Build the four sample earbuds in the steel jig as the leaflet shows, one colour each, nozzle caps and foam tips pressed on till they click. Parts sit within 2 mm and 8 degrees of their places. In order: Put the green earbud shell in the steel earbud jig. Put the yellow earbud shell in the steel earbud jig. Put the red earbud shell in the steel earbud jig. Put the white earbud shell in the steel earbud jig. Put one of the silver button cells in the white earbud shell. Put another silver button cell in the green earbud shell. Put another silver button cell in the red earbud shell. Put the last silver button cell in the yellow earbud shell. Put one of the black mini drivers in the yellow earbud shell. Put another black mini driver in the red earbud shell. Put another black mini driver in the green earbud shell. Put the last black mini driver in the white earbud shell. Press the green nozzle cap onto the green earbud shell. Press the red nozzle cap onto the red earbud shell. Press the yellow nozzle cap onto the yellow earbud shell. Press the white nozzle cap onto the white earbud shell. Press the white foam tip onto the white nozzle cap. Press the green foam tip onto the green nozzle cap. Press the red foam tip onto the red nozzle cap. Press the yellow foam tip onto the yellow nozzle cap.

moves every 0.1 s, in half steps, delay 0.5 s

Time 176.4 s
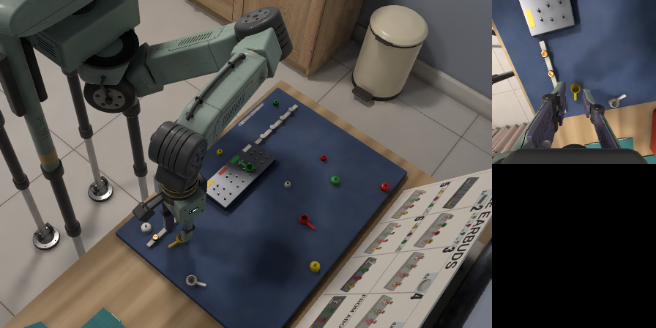C555 R493736377500600501562501421027e529690458

R504512499
R504518499
R504520499
R502518499
R500514500
R500508500
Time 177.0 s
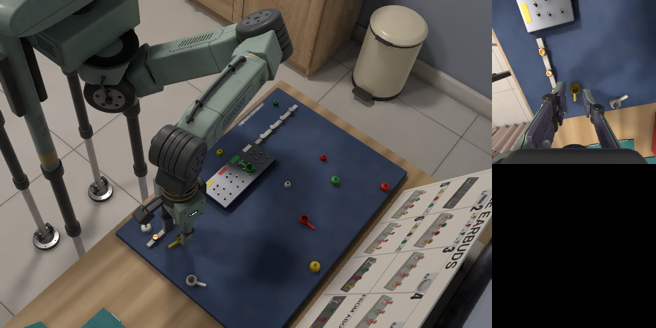C555 R493738377499600500562500421027e529691459

hold
hold
hold
R500500500500498500488
hold
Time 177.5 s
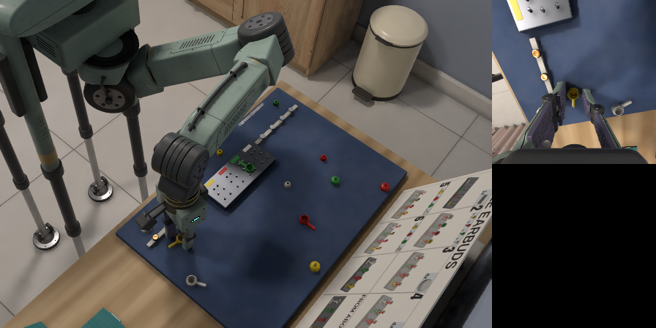C555 R494742376499600500562500421027e530693459

hold
hold
hold
hold
R500500500500502500496
hold
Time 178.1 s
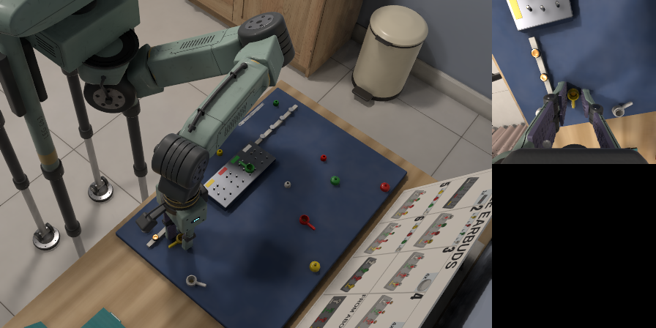C555 R494743377499600500563500422021e530694459

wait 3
R500494500
R500486500
R500480500
R500480500
R500480500
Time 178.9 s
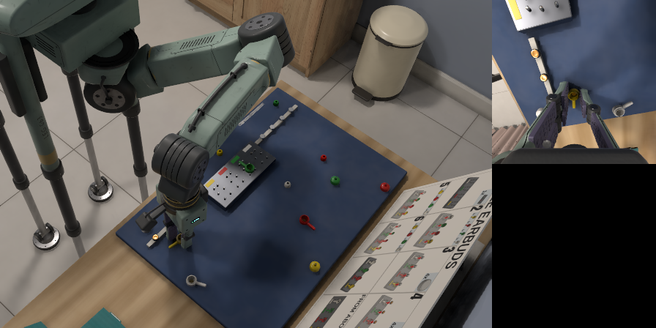C555 R494743377499600500562500421018e530694459

R501478502500502500500
R504478505502512499500
R506478508502524499500
R507480509500532500500e502506506
R511480511500536500500
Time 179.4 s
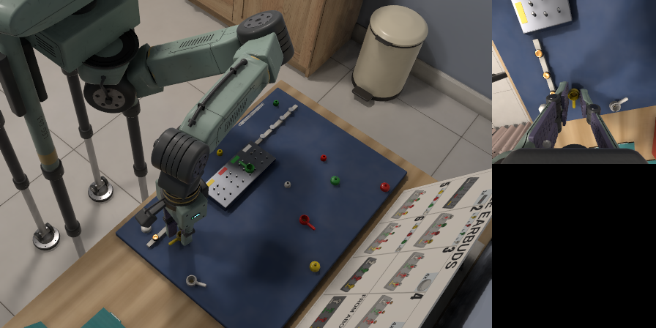C555 R494739377499600500562500421018e530693459

R514484517500536500500
R515486519500536500500
R518490524500536500500
R520492525502538499500
R521496527502540499500
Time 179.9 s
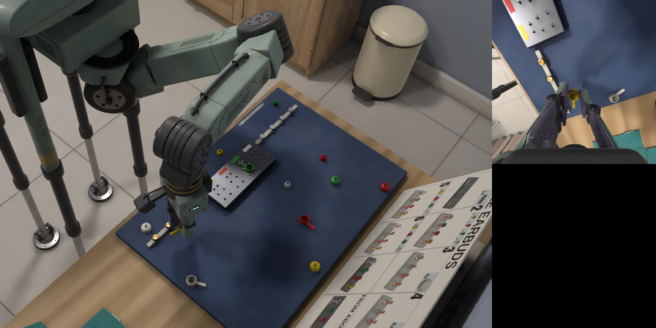C555 R495733378500600500547500412018e530692459

R522496528500538500500e510520523
R523498530500538500500e505508532
R523500530502538499500e499498538
R523502530502538499500e500504536
R522502528500536500500e500504536
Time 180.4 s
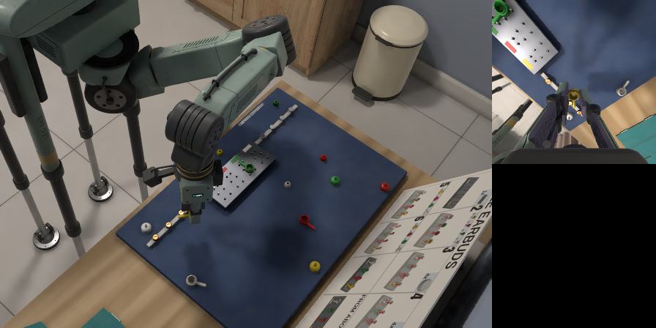C555 R500730384500600500515500401018e532698463

R522504528500536500500e497500538
R521504527500536500500e497504532
R520506525502534499500e497504532
R518508524502532499500e495498532
R516510521500530500500e496500528
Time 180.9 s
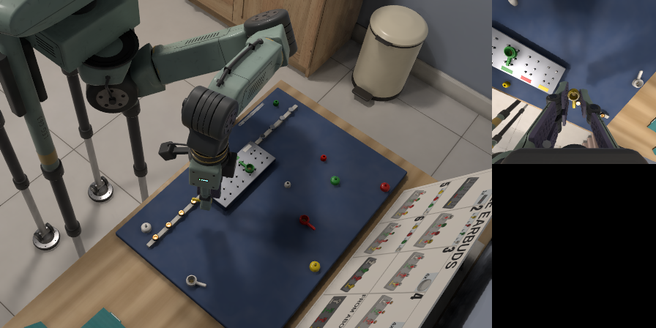C555 R506730392500600500481500402018e533700470

R514510517500528500500e495502526
R511512514500524500500e494500522
R509514511500520500500e495498519
R506512508500512500500e498500514
R505512506e499504508
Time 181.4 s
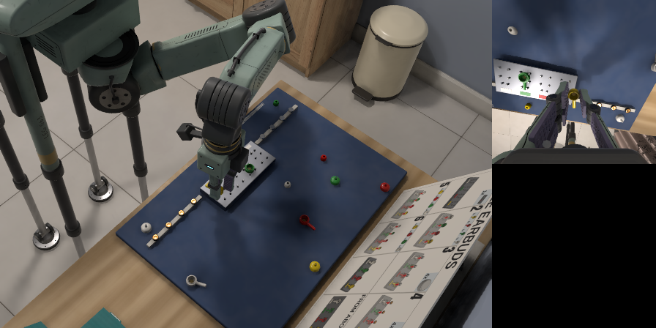C555 R511731398501600500452501412018e533701479

hold
hold
hold
hold
R500502500
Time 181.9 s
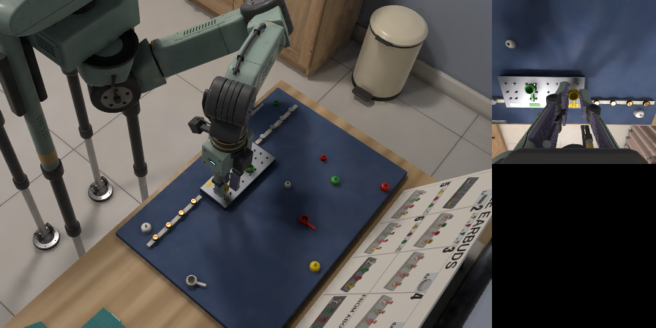C555 R513734401500600500438500422018e532701485

R502504499500502500500
R500506497500504500500
R500506497500504500500
R500508497500504500500
R500508500
R500508500
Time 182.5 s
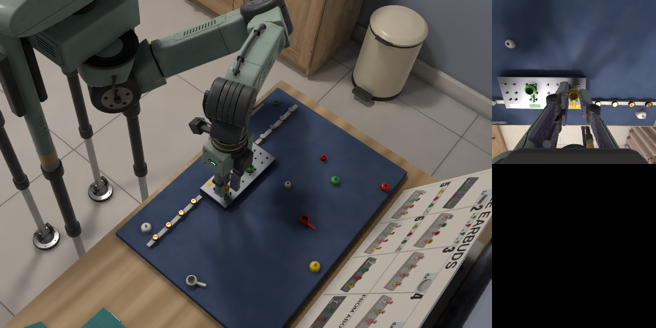C555 R514735402501600500438500422018e532702485

R500508500
R500506500
R500504500
hold
hold
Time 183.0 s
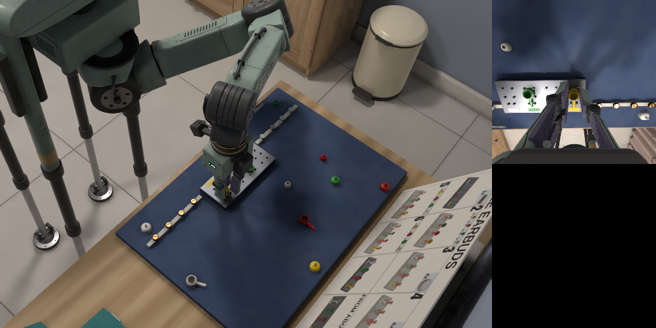C555 R514737401501600500435500424018e532703485

R500502500500500500515
R500502500500500500509
hold
hold
hold
hold
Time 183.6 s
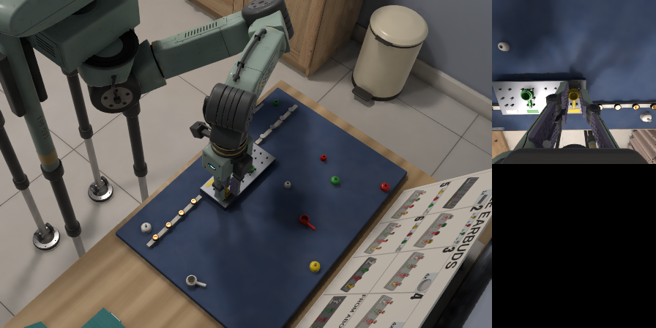C555 R514738401501600500435500424018e532704485

hold
hold
hold
R500486500
R502474499
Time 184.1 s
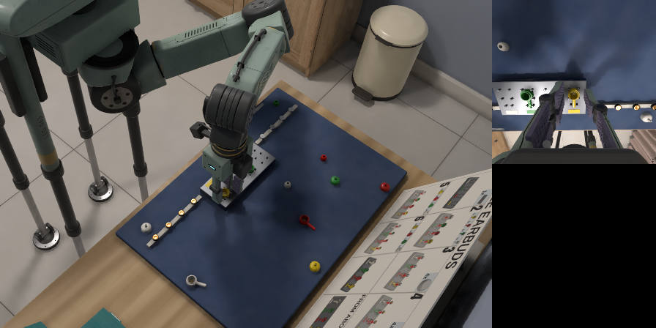C555 R514738401501600500435500424033e532704485

R510466497
R519466495501502502500
R535472490
R550478486500502500500
R565488482500502500500e502498486
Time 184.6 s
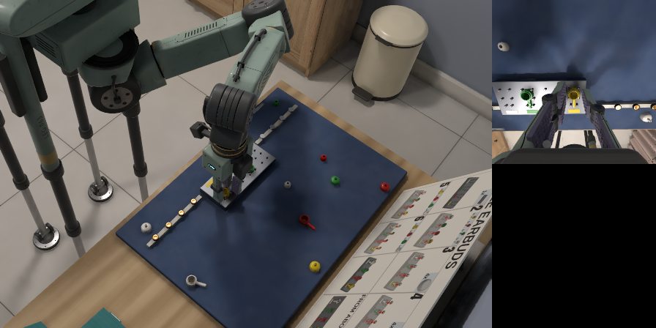C555 R514737401501600500435500424027e532704485

R575494479e497484490
R581500477500502500500e493476491
R584504478499502498500e498486484
R584510478499502498500e504504476
R580516479499504498500e509514473
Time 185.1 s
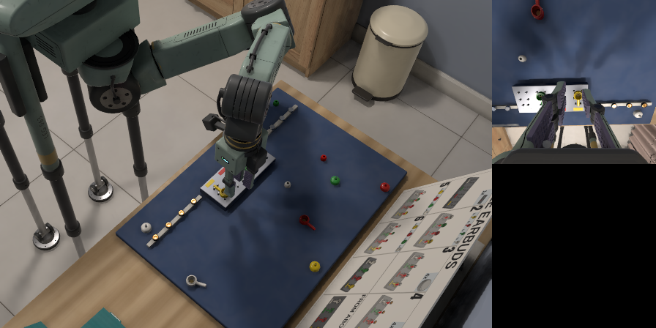C555 R521730399500600500435500424027e532702482

R569522482e509516475
R556526484e508516481
R541530488e509516488
R524530492
R510518497
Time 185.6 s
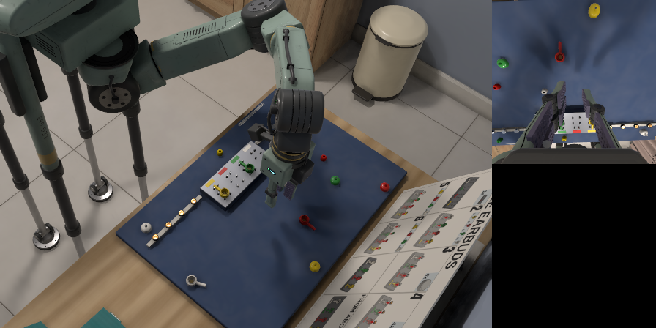C555 R541730394499600500433500426027e532699478

hold
R500500500
hold
hold
R500506500500502500500
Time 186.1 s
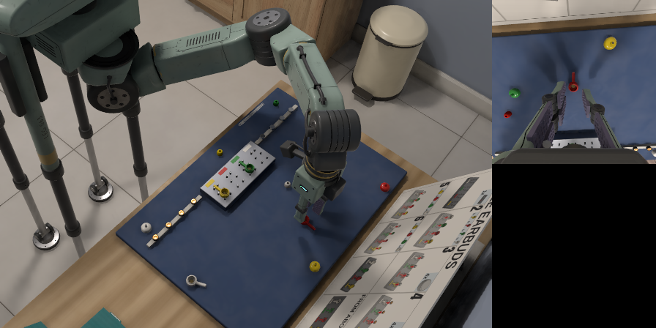C555 R554736390499600500432500427027e534703473

R499512498
R499518498
R497520500
R498520501
R500516500
